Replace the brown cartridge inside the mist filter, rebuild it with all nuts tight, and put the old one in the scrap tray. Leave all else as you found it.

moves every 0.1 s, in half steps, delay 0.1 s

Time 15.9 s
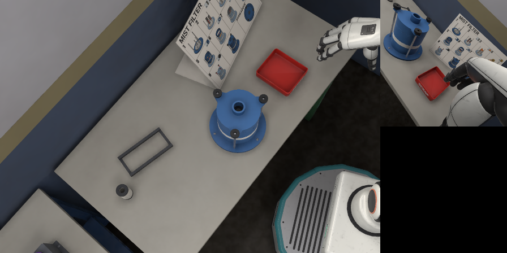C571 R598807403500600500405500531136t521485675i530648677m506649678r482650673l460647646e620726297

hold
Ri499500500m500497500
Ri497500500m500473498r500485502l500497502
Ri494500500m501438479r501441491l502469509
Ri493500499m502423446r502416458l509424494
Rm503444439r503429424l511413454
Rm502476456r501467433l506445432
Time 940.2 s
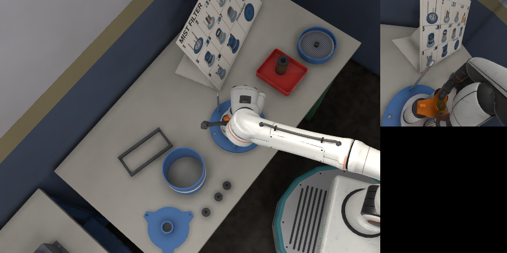C571 R509828369500600500513500599011t510544677i533588678m509563599r486558588l469558579e603745295

Rt499511499i502491499
Rt507512499i495489498
Rt509511499i493489497
Rt510505500i495493498
Rt509504499i496496498
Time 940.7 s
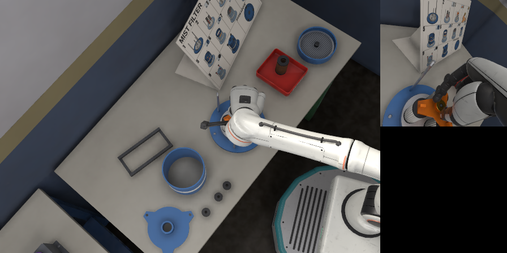C571 R508828369500600499513501599000t506555677i536575677m509563599r486558588l469558579e604745295

Rt510503499i496498498
Rt511504498i495498497
Rt512505498i494497497
Rt513506497i494496497
Rt511507497i493495498
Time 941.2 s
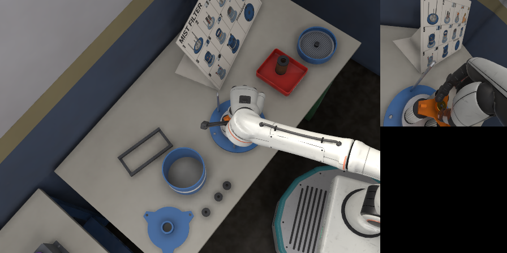C571 R508828369499600500513500599001t514550676i530581676m509563599r486558588l469558579e604745295

Rt510508497
Rt508509497
Rt504497501i498504501
Rt502494500i498507500
Rt499494500i499507500
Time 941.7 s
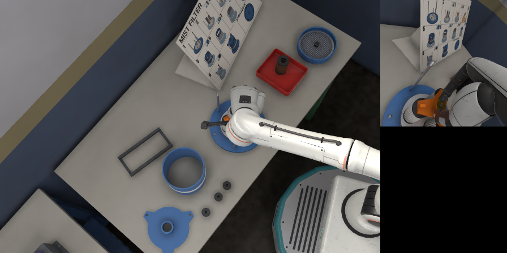C571 R509828369500600499513501599007t522546676i522585677m510563599r486558588l469558579e603745295

Rt493497500i505504500
Rt486502500i513498500
Rt482507500i516493500
Rt487510500i513491500
Rt495510500i505491500
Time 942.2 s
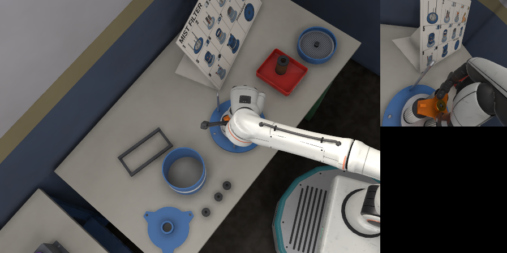C571 R509828369500600499513501599008t507545677i537586677m509563599r486558588l469558579e603745295

Rt504511499i497490498
Rt509512499i494489497
Rt510507500i495492498
Rt508504500i496495499
Rt509503499i496497498
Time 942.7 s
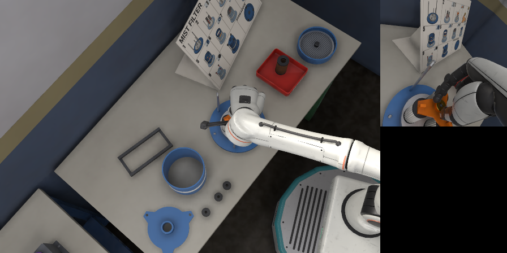C571 R509828369500600499513501599000t508555677i536575676m509563599r486558588l469558579e603745295

Rt510504498i495498497
Rt511504498i494497498
Rt512505498i493497498
Rt511507497i493496498
Rt511508497i494495498
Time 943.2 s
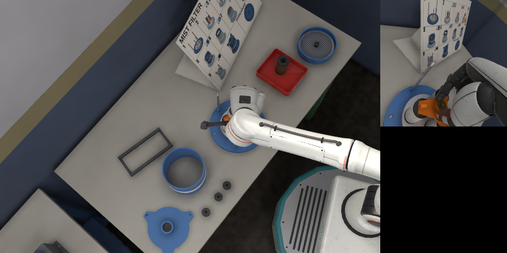C571 R508828369499600500513500599001t514549677i529580677m509563599r486558588l469558579e603745295

Rt510509497
Rt504498500i498504501
Rt502495500i498506500
Rt501494500i499507500
Rt496496500i503505500
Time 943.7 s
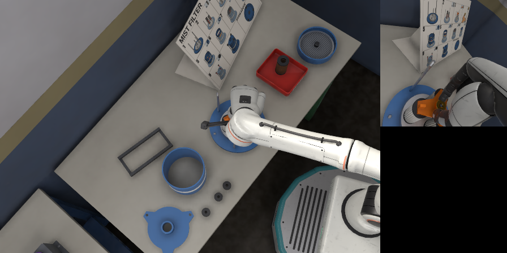C571 R509828369500600500513500599010t523544676i522587677m510563599r486558588l469558579e604745295

Rt489500500i510500500
Rt483506500i515494500
Rt483509500i514491500
Rt491510500i508491500
Rt500511499i500491498
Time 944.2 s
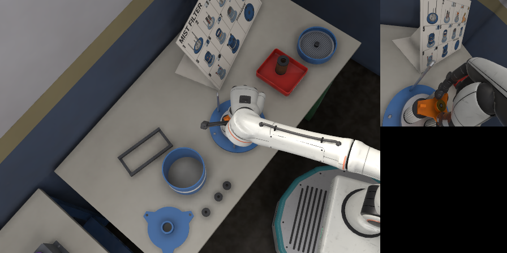C571 R509828369500600499513501599005t505547677i539583677m509563599r486558588l469558579e603745295

Rt508512498i495489497
Rt509511498i494490497
Rt509505500i495494499
Rt508503500i496497499
Rt510503499i496497498
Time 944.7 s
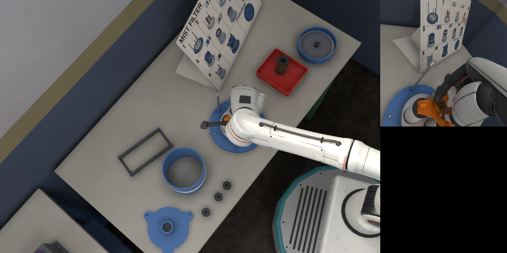C571 R509828369499600499513501599000t507555676i535576677m509563599r486558588l469558579e604745295

Rt511503498i495497497
Rt512504498i493496497
Rt513505498i493496498
Rt512507498i494495498
Rt510509497i496493497
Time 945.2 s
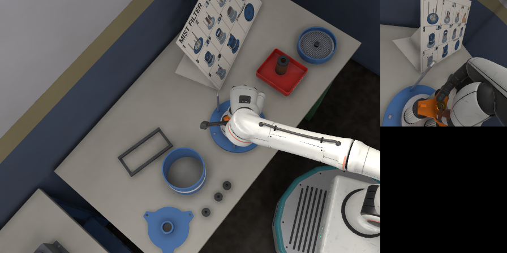C571 R509828369500600499513501599003t516549676i527582677m509563599r486558588l469558579e603745295

Rt508509497
Rt503496500i498505500
Rt502494500i499507500
Rt499494500i500507501
Rt492497500i507503500
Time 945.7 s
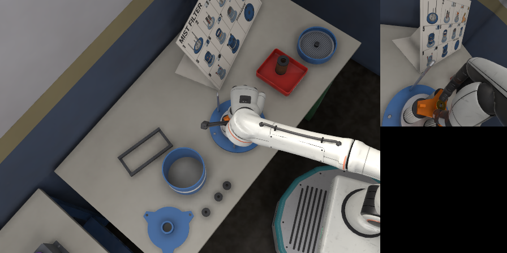C571 R509828369500600499513501599011t522544676i522588677m510563599r486558588l469558579e603745295

Rt485503500i513497500
Rt482508500i516492500
Rt488510500i511491500
Rt496511499i503491499
Rt505511499i496490498
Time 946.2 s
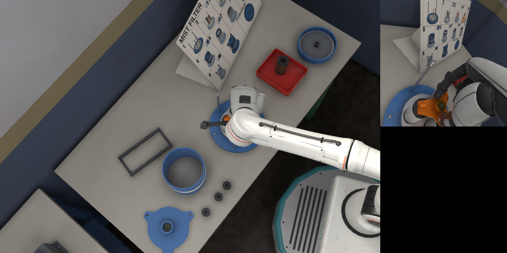C571 R509828369500600499513501599002t503549677i540582677m509563599r486558588l469558579e603745295

Rt509512499i494489497
Rt510506500i495493498
Ri496496499
Rt509503499i496497498
Rt510504498i495497498
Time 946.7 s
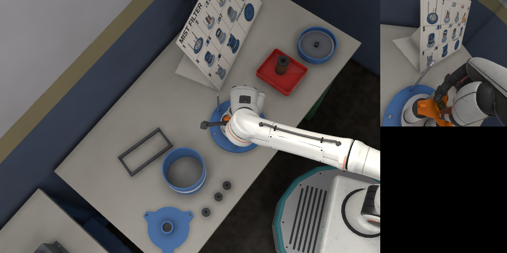C571 R509828369500600499513501599000t508554677i535577677m509563599r486558588l469558579e603745295

Rt511504498i494497498
Rt512505498i493496498
Rt512507497i493495497
Rt511508497i495494497
Rt509509497
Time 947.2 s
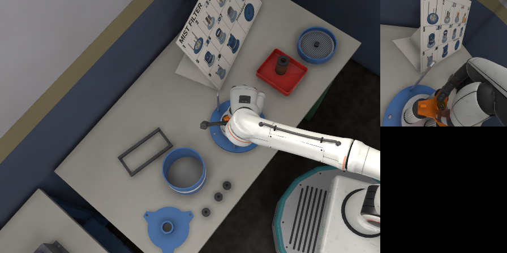C571 R509828369500600499513501599003t518548676i525582677m509563599r486558588l469558579e603745295

Rt504497500i498504501
Rt502494500i498507501
Rt501494500i499507500
Rt495496500i504504500
Rt487501500i511499500
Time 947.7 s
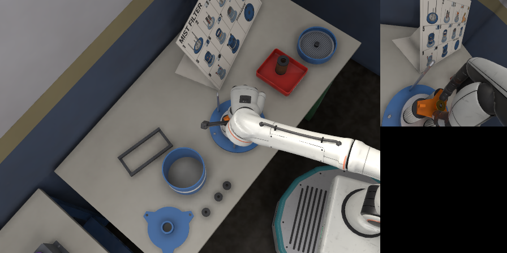C571 R509828369500600499513501599013t522542676i522590677m510563599r486558588l469558579e603745295

Rt482507500i515494500
Rt484509500i514491500
Rt493510500i506491500
Rt502511499i498490498
Rt509512499i494489497
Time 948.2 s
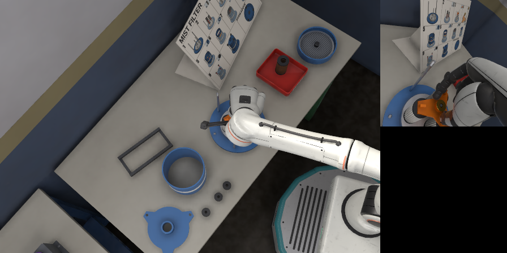C571 R509828369500600499513501599000t503550677i540580677m509563599r486558588l469558579e603745295

Rt511508500i495492498
Rt509505500
Rt509504499i496497498
Rt509504498i495497497
R502502501t510504498i494497498
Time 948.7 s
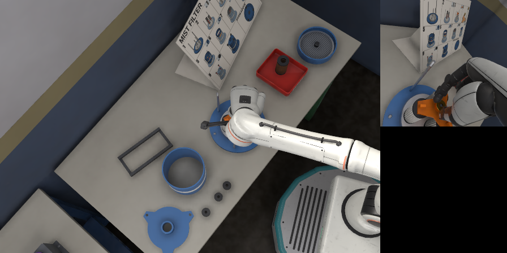C571 R509828369500600500513501599000t509553677i534577677m509563599r486558588l469558579e603745295

Rt512505498i494496498
Rt513506498i494496498
Rt511508497i494494497
Rt510509497
Rt504498500i496504501
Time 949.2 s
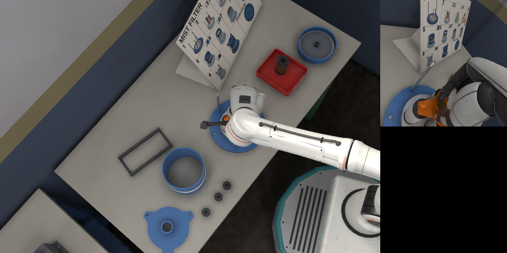C571 R508828369499600500513500599004t520548677i525582677m510563599r486558588l469558579e604745295

Rt503495500i498506501
Rt501494500i499507501
Rt497496500i501504500
Rt490500500i508501500
Rt483505500i514496500
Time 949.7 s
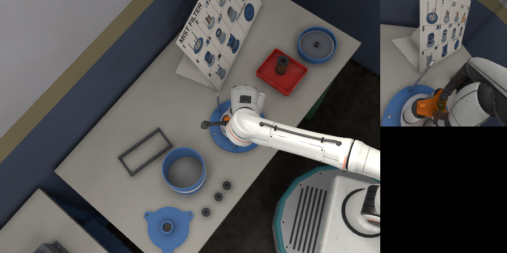C571 R509828369500600500514500599014t521541677i523590678m510563599r486558588l469558579e603745295

Rt483509500i516492500
Rt490509499i510491499
Rt498510499i501491498
Rt506512499i495489498
Rt509512499i494489497
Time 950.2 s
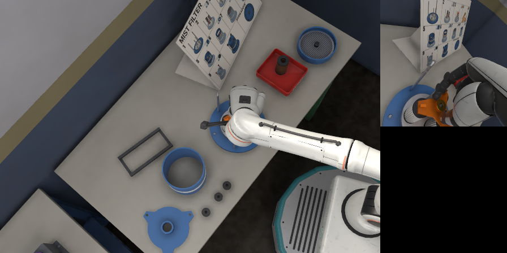C571 R509828369500600499513501599000t504552676i539579677m509563599r486558588l469558579e603745295

Rt510506500i496493498
Ri496497498
Rt509503499i495497498
Rt510504498i494497498
Rt512504498i494497498
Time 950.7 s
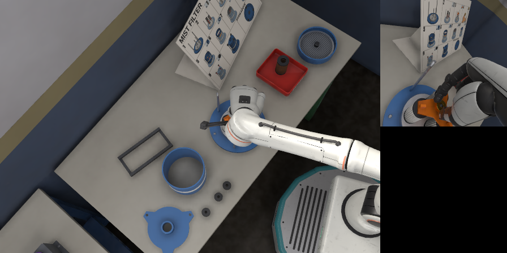C571 R508828369500600499513501599000t509552677i533578676m509563599r486558588l469558579e603745295

Rt513506497i494496497
Rt512508497i494495497
Rt510509497i495494498
hold
Rt502497500i497504501
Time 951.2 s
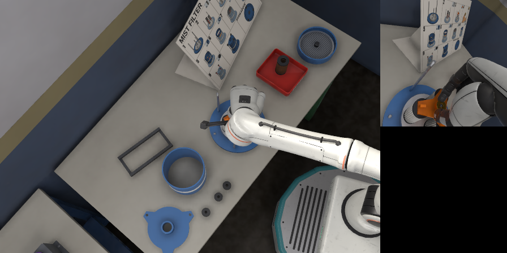C571 R509828369500600499513501599004t521548676i524583677m510563599r486558588l469558579e603745295

Rt501494500i499507500
Rt499493500
Rt493497500i505503500
Rt486503500i512498500
Rt482508500i516493500
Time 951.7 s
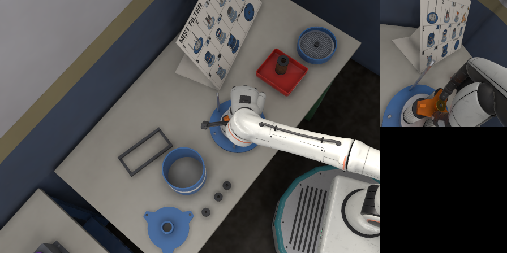C571 R509828369500600500513500599014t519541676i525590677m510563599r486558588l469558579e603745295

Rt487510500i513491500
Rt495510499i505491499
Rt503511499i497490498
Rt508512498i493489497
Rt510507500i495492498
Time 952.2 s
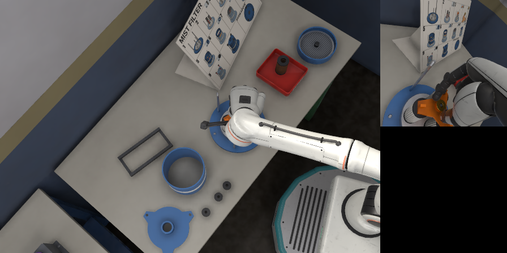C571 R509828369500600499513501599000t505554676i538578676m509563599r486558588l469558579e603745295

Ri496495499
Rt509503499i496497498
Rt509504499i495497498
Rt511505498i494497497
Rt512505498i494497498
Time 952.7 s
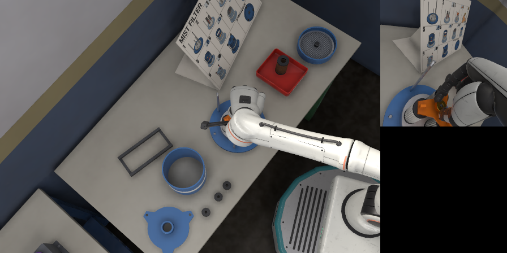C571 R508828369499600500513501599000t510551677i532579677m509563599r486558588l469558579e604745295

Rt512507497i493495498
Rt510508497i494494498
R504502499t509509497
Rt504497500i498504500
Rt503495500i499506500
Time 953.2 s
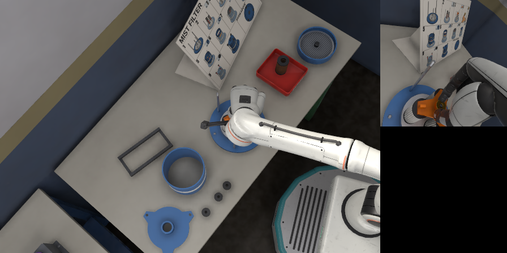C571 R509828369500600500513500599005t521547676i523583677m510563599r486558588l469558579e604745295

Rt501494500i499507500
Rt496496500i503505500
Rt488501500i509500500
Rt483506500i515495500
Rt484509500i515491500
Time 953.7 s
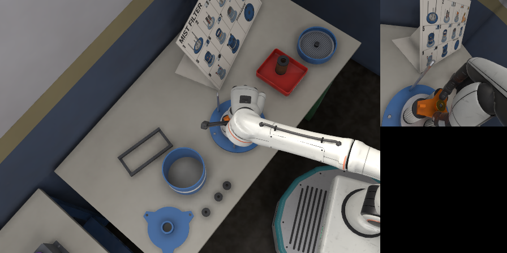C571 R509828369500600500513500599013t515542677i529590677m510563599r486558588l469558579e603745295

Rt491510500i508491500
Rt500511499i500490499
Rt507512498i494489497
Rt509511498i494490497
Rt509505500i495494498
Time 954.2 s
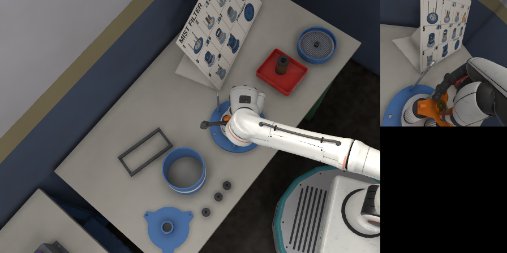C571 R509828369500600499513501599000t507555676i537576676m509563599r486558588l469558579e603745295

Rt508503500i496497499
Rt510504499i496497498
Rt511504498i495497498
Rt512505498i494497498
Rt512506497i493496497
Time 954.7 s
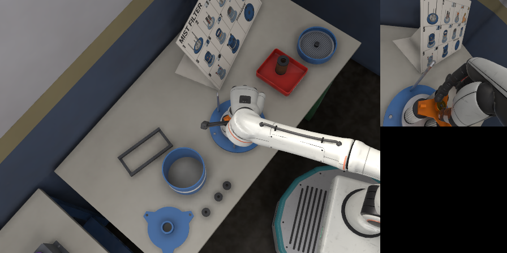C571 R508828369500600499513501599000t512550677i532579677m509563599r486558588l469558579e603745295

Rt510508497i493495497
Rt510509497
Ri498493498
Rt502496500i498505501
Rt501493500i499508501
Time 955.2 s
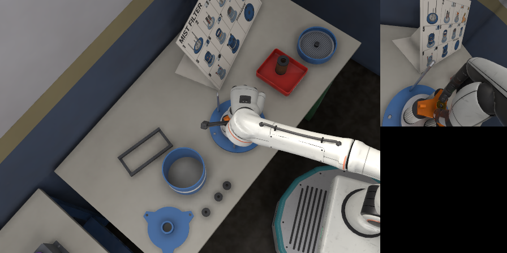C571 R509828369500600500513501599005t523548676i523583677m510563599r486558588l469558579e603745295

Rt497494500i500507500
Rt491498500i507502500
Rt484504500i513497500
Rt483508500i516492500
Rt488510500i511491500
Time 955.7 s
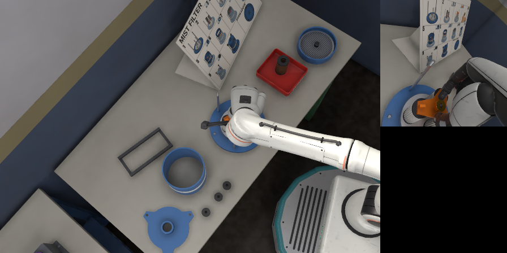C571 R509828369500600500513500599011t511543677i532588677m509563599r486558588l469558579e603745295

Rt496510499i503491499
Rt505512499i496490498
Rt509512499i494489497
Rt510507500i495493498
Rt508504500i496496499
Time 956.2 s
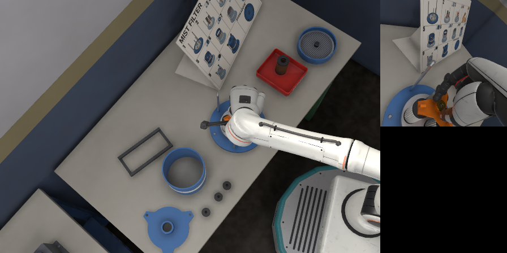C571 R508828369500600499513501599000t507555676i536575676m509563599r486558588l469558579e604745295

Rt509503499i496497498
Rt510504498i495497498
Rt511504498i494497498
Rt512506497i493496497
Rt512507497i493495497
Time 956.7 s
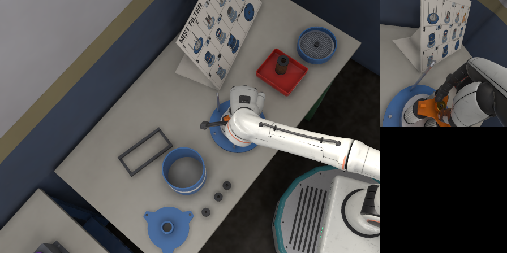C571 R508828369500600500513501599001t513550677i530580677m509563599r486558588l469558579e603745295

Rt511508497
Ri498493498
Rt503497500i498504501
Rt501494500i498507501
Rt500494500i498507500
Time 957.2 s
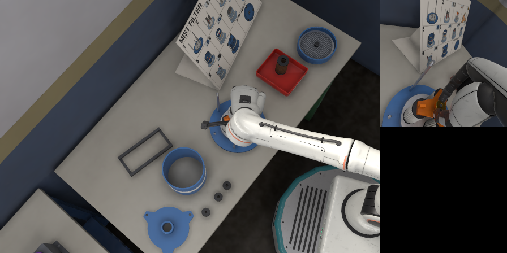C571 R509828369500600500513500599007t522546676i523585677m510563599r486558588l469558579e604745295

Rt495497500i504504500
Rt487502500i511499500
Rt483507500i516494500
Rt484509500i514491500
Rt493510500i506491500
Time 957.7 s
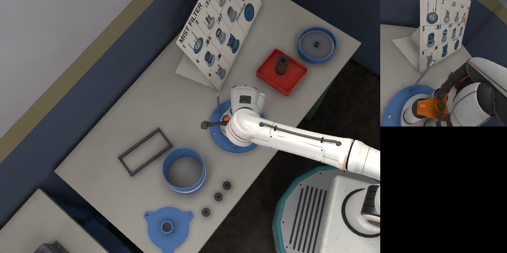C571 R509828369500600500513501599009t509545677i536586677m509563599r486558588l469558579e603745295

Rt502511499i498490498
Rt508512499i494489497
Rt510508500
Rt509505500i496495499
Rt509504499i496497499
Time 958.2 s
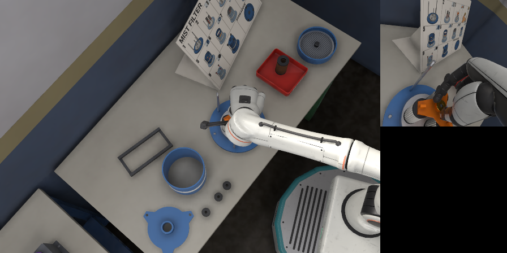C571 R508828369500600499513501599000t507554677i536575676m509563599r486558588l469558579e604745295

Rt510504498i495497498
Rt511505497i494497497
Rt512505497i494497497
Rt511507497i493496497
Rt510508498i493494498
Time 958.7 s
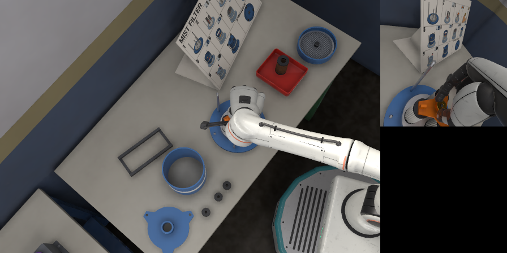C571 R508828369500600499513501599002t515549676i529581676m509563599r486558588l469558579e603745295

Rt509509497
Rt504498500i497504501
Rt502495500i499506500
Rt501494500i499507500
Rt497496500i502505500
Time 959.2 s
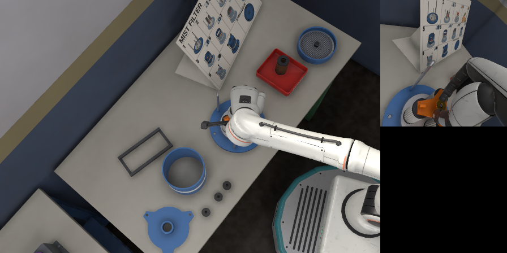C571 R509828369500600499513501599010t523544676i522587677m510563599r486558588l469558579e604745295

Rt490500500i508500500
Rt483505500i514496500
Rt483509500i516492500
Rt489510500i509491500
Rt498510499i501491499
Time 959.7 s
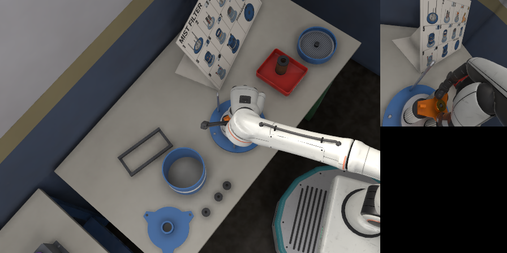C571 R508828369500600499513501599006t506547677i539585677m509563599r486558588l469558579e603745295

Rt506511499i495489498
Rt509511498i494489497
Rt510506500i495493498
hold
Rt509503499i496497498
